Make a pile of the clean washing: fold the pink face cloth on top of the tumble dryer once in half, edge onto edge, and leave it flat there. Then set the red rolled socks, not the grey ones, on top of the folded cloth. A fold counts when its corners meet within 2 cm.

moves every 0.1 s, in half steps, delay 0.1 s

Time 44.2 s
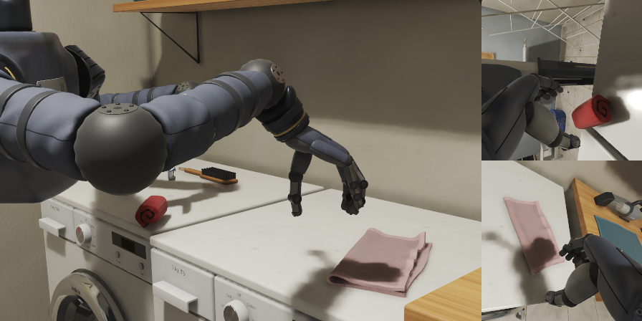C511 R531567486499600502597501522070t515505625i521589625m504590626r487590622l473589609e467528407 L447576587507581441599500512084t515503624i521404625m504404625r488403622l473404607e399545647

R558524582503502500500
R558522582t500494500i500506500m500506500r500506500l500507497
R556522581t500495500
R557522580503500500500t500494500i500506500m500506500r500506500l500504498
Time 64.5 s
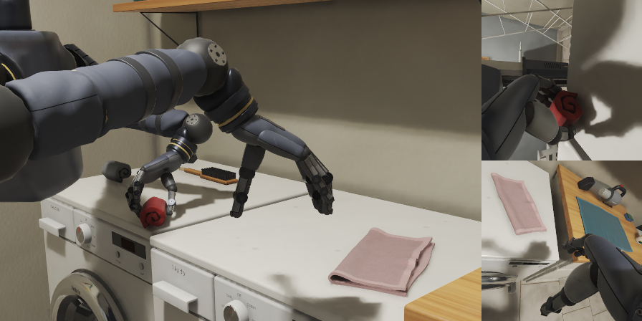C511 R511558455500600500598500518096t516488623i521606624m504606625r487607622l472604602e440519384 L449594584504581441600500507049t515485624i521422625m504420625r488423622l472422609e406541649

Lt501485497i500509498m500507499r500505500l500504500
Lt500487498i499509499m500506500r500505500l500505500
Lm500506500r500505500
Lt500488498i500509499m500506499l500503500
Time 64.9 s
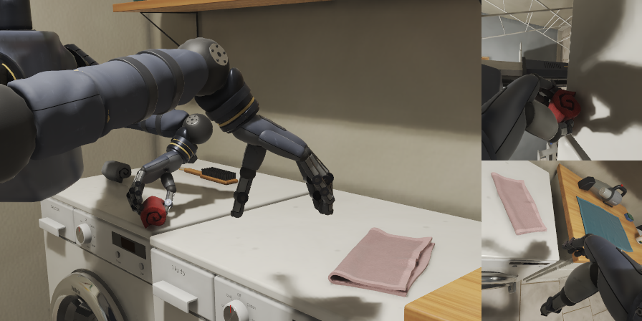C511 R511558455500600500598500518096t516488623i521606624m504606625r487607622l472604602e441519384 L449594584504581441600500507033t516475623i521427625m504424625r488427622l472426609e406541649

Lt500488497i500509498m500506499r500505500l500503500
Lt500487497i500510498m500506499l500503500
Lr500504499
Lm500505499l500502500
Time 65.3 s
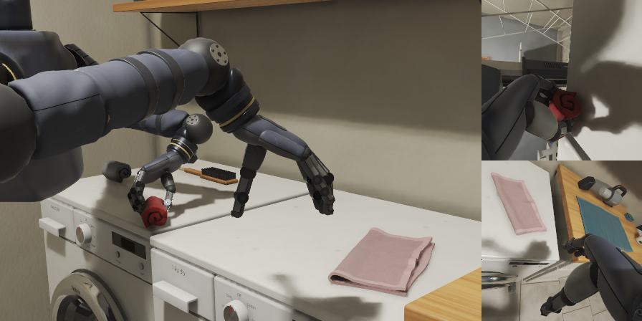C511 R511558455500600500598500518096t516488623i521606624m504606625r487607622l472604602e441519384 L449595584504581441600500507030t516474623i521430625m504427625r487430622l472430609e406541649

Lt501486497m500505499r500504499
Li500509499
hold
Lm500505498l500501500
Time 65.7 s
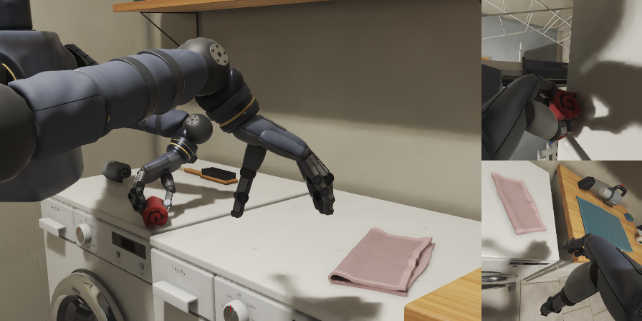C511 R511558455500600500598500518096t516488623i521606624m504606625r487607622l472604602e441519384 L449595584504581441600500507028t516473624i521430625m504428625r487432622l472432609e406541649

Lt500485497i500510498m500506499r500504500l500502500
hold
Lt500486497
Lt500488497i499509498r501504499l501502500
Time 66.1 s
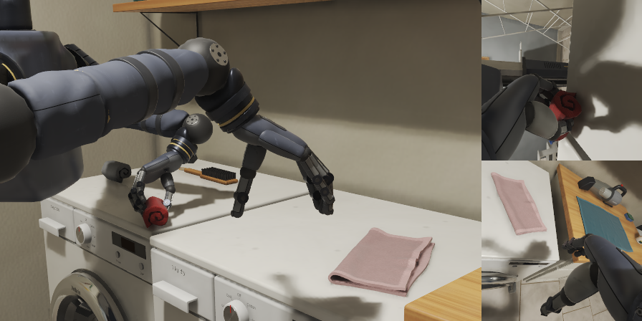C511 R511558455500600500598500518096t516488623i521606624m504606625r487607622l472604602e441519384 L449594584504581441600500507027t516473624i521431626m504429625r487433622l472434610e406541649

Lt499492498i499507499
Lt499494499i500506499m501504499
Lt499495499i500505499m501503499r500504499
Lt499495499i500505499
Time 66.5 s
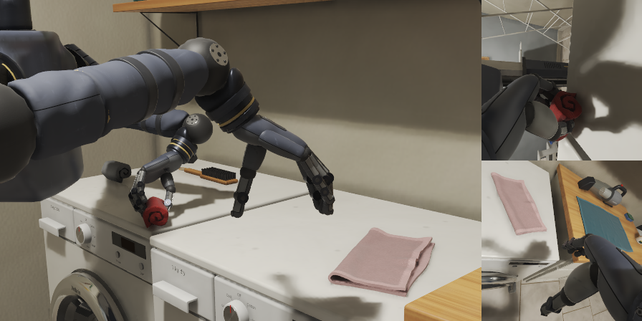C511 R511558455500600500598500518096t516488623i521606624m504606625r487607622l472604602e441519384 L449594584504581441600500507031t516476625i521431626m504430625r488434622l473435609e406541649

Lt499494499i500504499m500502500
hold
Lt500489498i500506499m500503499
Lt500487498m500504499
Li500507499
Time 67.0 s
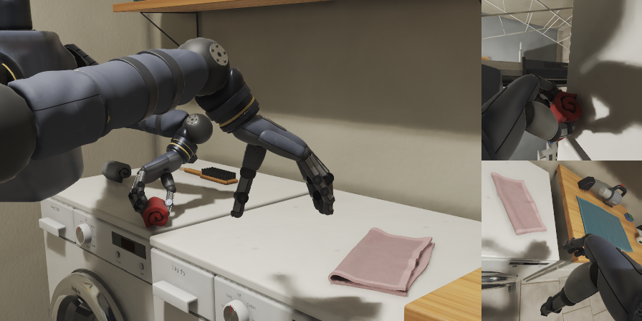C511 R511558455500600500598500518096t516488623i521606624m504606625r487607622l472604602e441519384 L449594584504581441600500507034t516479625i521430626m504429626r487434622l473436609e406541649

Lm500504499
Lt500489498
Lt500491499i500505499m500503499
Lt499493499i500504499
hold
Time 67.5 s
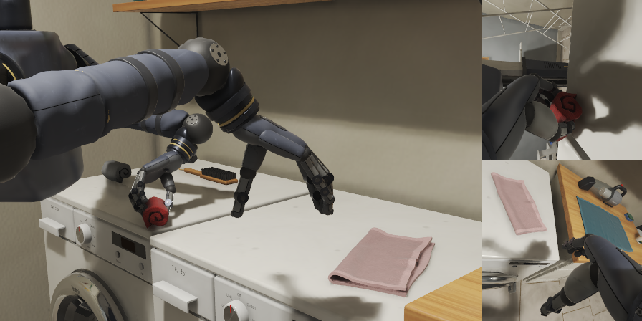C511 R511558455500600500598500518096t516488623i521606624m504606625r487607622l472604602e441519384 L449594584504581441600500507032t516478625i521431626m504430626r487435622l473436609e406541649

Lt499493499m500502499
Lt499493499i499504499
hold
Lt499491498m500503499
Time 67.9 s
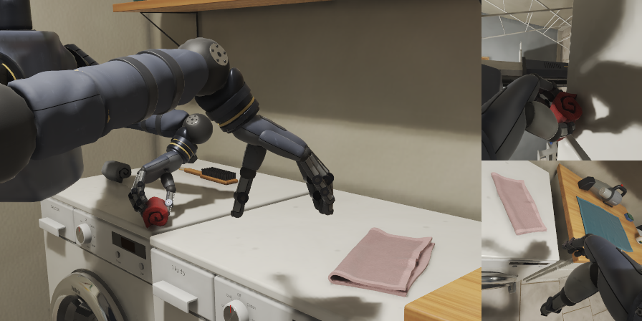C511 R511558455500600500598500518096t516488623i521606624m504606625r487607622l472604602e441519384 L449594584504581441600500507035t516480625i521430626m504429626r487435622l473436609e406541649

Lt500489498i500506499m500504499
Lt500487498
Lt500485497i500508498m501505499
Lt500484497
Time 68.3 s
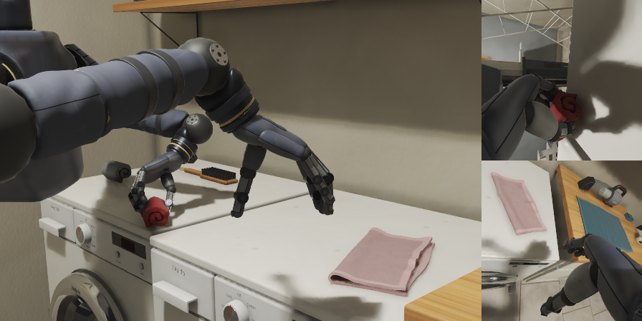C511 R511558455500600500598500518096t516488623i521606624m504606625r487607622l472604602e441519384 L449594584504581441600500507033t516478625i521431626m503430626r487435622l473436609e406541649

Lt500487497
Lt499489498i500506499
Lt499490498i500505499m500503499
Lt499491498
Lt499492498i500505499
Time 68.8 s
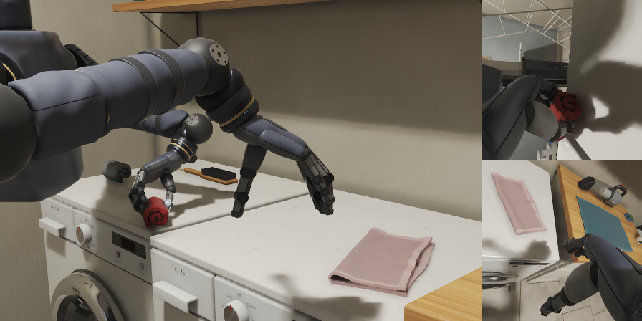C511 R511558455500600500598500518096t516488623i521606624m504606625r487607622l472604602e441519384 L449594584504581441600500507031t516477625i521431626m504430626r487435622l473436609e406541649

Lt499492499
Lt500490498
Lt500486498i500507499m500504499
hold
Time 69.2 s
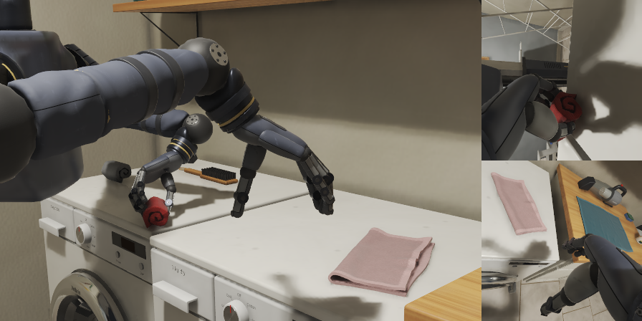C511 R511558455500600500598500518096t516488623i521606624m504606625r487607622l472604602e441519384 L449594584504581441600500507033t516479625i521431626m504430626r487435622l473436609e406541649

hold
Lt499490498i499506499m500503499
Lt499492498i499505499
Lt499493499i499504499
Lt499493499i500504499
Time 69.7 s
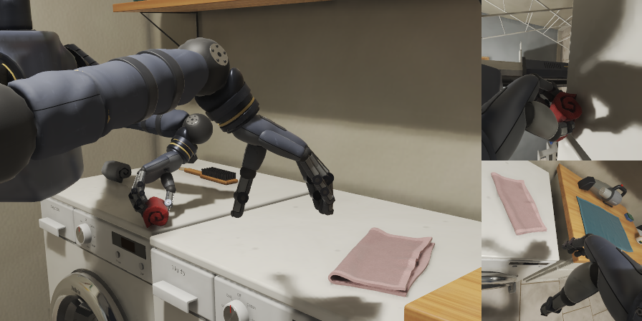C511 R511558455500600500598500518096t516488623i521606624m504606625r487607622l472604602e441519384 L449594584504581441600500507032t516478625i521431626m504430626r487435622l473436609e406541649

hold
hold
hold
hold
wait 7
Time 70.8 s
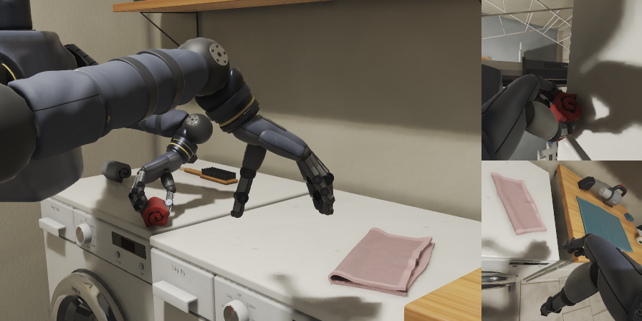C511 R511558455500600500598500518096t516488623i521606624m504606625r487607622l472604602e441519384 L449594584504581441600500507034t516479625i521430626m504430626r487435622l473436609e406541649

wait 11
Le495520494
Le490538487
L501496498e491538485
L510476497e506516495
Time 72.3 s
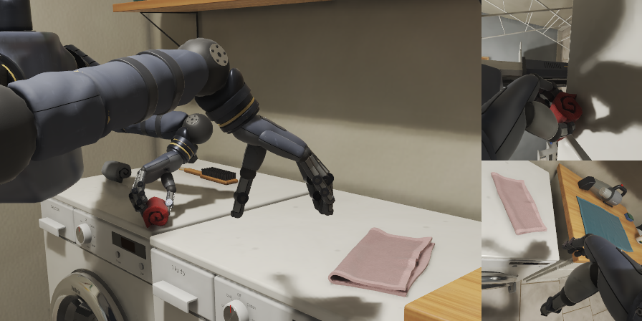C511 R511558455500600500598500518096t516488623i521606624m504606625r487607622l472604602e441519384 L449594584504581441600500507034t516479625i521430626m504430626r487435622l473436609e405545648

L519454495
R500500500 L533436490500498500500
L543432483500492500500
L548452471500480500500
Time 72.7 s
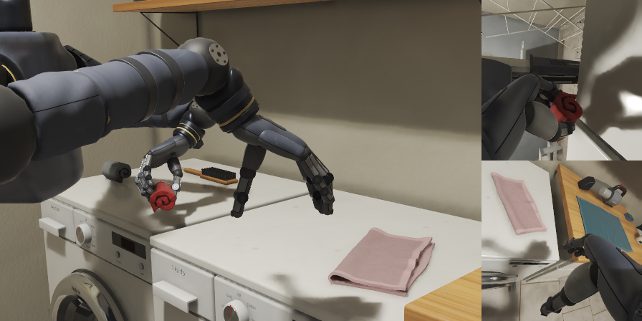C511 R511558455500600500598500518096t516488623i521606624m504606625r487607622l472604602e441520385 L455583583505581442600500508034t516479625i521430626m504430626r487435622l473436609e410545648

L549478460500468500500
L551490456498464499500e528492499
L553494455498464499500e527498498
L554494453498462499500e531504493
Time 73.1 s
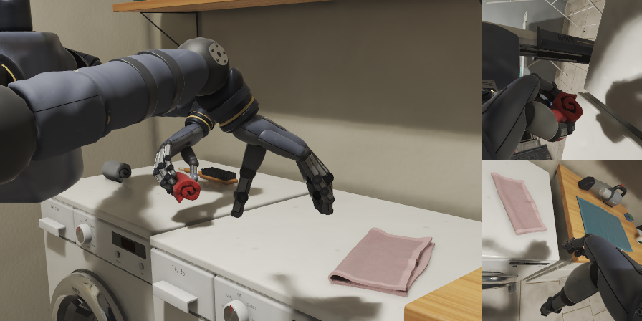C511 R511558455500600500598500518096t516488623i521606624m504606625r487607622l472604602e441520385 L467578575518581445595500531034t516479625i521430626m504430626r487435622l473436609e418539650

L555496452498462499500
L554496450498464499500
L554494450498464499500
L554494450498462499500
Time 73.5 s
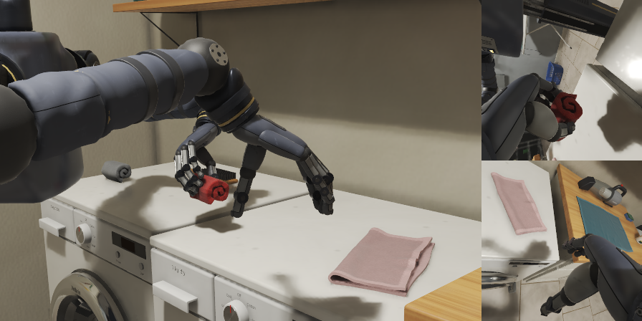C511 R511558455500600500598500518096t516488623i521606624m504606625r487607622l472604602e441520385 L479577565533581452583500556034t516479625i521430626m504430626r487435622l473436609e425543648

L554494450498462499500
L554494450498464499500
L554496450498464499500
L554496450500464500500
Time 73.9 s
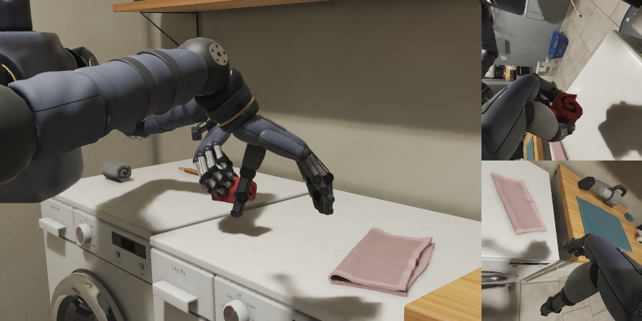C511 R511558455500600500598500518096t516488623i521606624m504606625r487607622l472604602e441519385 L492576555545581463564500577034t516479625i521430626m504430626r487435622l473436609e433551643

L554494450500464500500
L552494452500462497500
L550496455500462497500
L547498458498464499500
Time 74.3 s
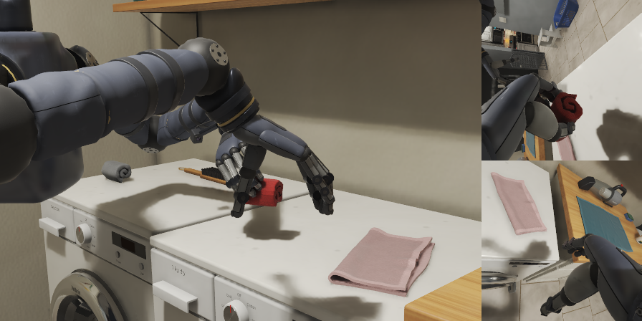C511 R511558455500600500598500518096t516488623i521606624m504606625r487607622l472604602e441519385 L506574544554581479537500593034t516479625i521430626m504430626r487435622l473436609e446560633

L548500461498464499500
L548498461501464498500
L546498460501464498500
L547498458498462499500
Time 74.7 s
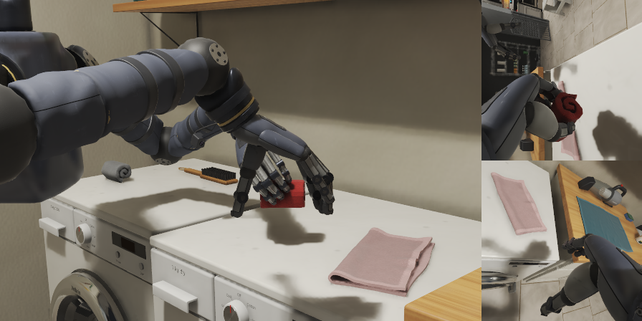C511 R511558455500600500598500518096t516488623i521606624m504606625r487607622l472604602e441519385 L516574537558581493513500599034t516479625i521430626m504430626r487435622l473436609e453565625

L549498460498462499500
L548498461501464498500
L548500461501464498500
L546498460500464500500
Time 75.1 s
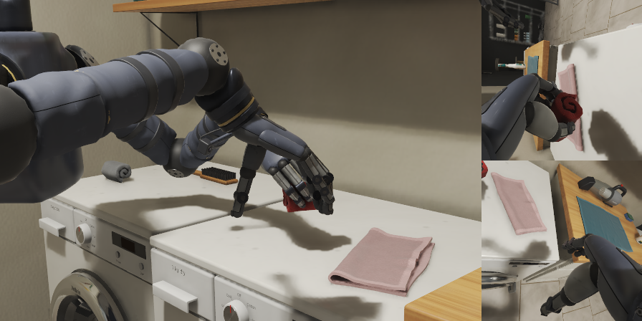C511 R511558455500600500598500518096t516488623i521606624m504606625r487607622l472604602e441519385 L527574529558581509485500599034t516479625i521430626m504430626r487435622l473436609e463570611

L546498460500464500500
L548500461501464498500
L549500462501466498500
L552504459500468500500
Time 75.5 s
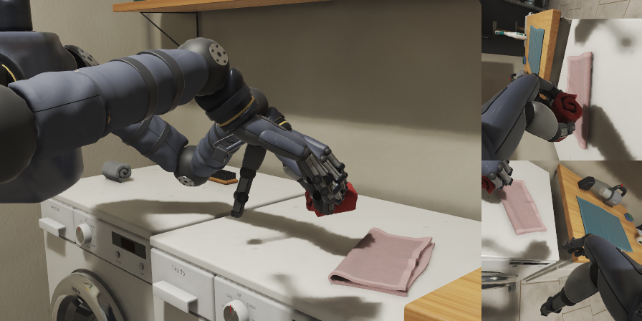C511 R511558455500600500598500518096t516488623i521606624m504606625r487607622l472604602e441519385 L538574521553581525458500591034t516479625i521430626m504430626r487435622l473436609e471572595

L554514456500470500500
L557528456500482497500
L559538457e515488458
L551538464t500491499i500505499
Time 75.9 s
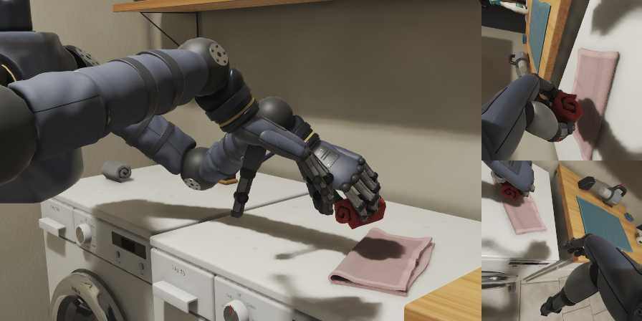C511 R511558455500600500598500518096t516488623i521606624m504606625r487607622l472604602e441519385 L550578512548581534442500582034t516479625i521430626m504430625r487435622l473436609e477570579

L539532472
L519520485500502500500
hold
L500500500
